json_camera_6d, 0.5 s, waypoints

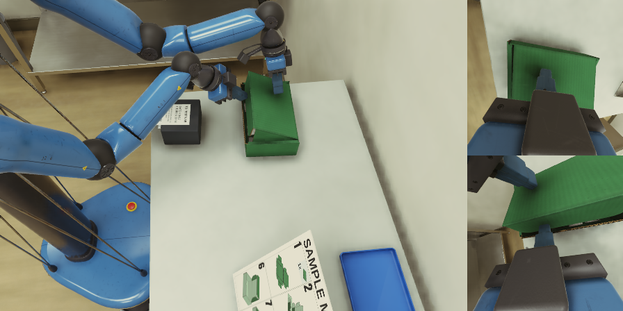R 23 -178 1092, 64 21 74, 4 95 -31, 0. L 132 -199 1093, 18 70 69, 5 69 -72, 0. Base. Camera 1827, 0 -52 -86
{"right": {"position": [0.023, -0.178, 1.092], "rotation": [0.768, -0.229, -0.598, 0.041, 0.950, -0.310], "gripper": 0.000}, "left": {"position": [0.132, -0.199, 1.093], "rotation": [0.982, -0.166, -0.087, 0.053, 0.690, -0.722], "gripper": 0.000}, "base": [0.000, 0.000, 0.000]}

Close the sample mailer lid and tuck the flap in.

{"right": {"position": [0.023, -0.175, 1.098], "rotation": [0.766, -0.229, -0.601, 0.043, 0.950, -0.308], "gripper": 0.000}, "left": {"position": [0.130, -0.194, 1.101], "rotation": [0.984, -0.160, -0.080, 0.054, 0.690, -0.722], "gripper": 0.000}, "base": [0.000, 0.000, 0.000]}
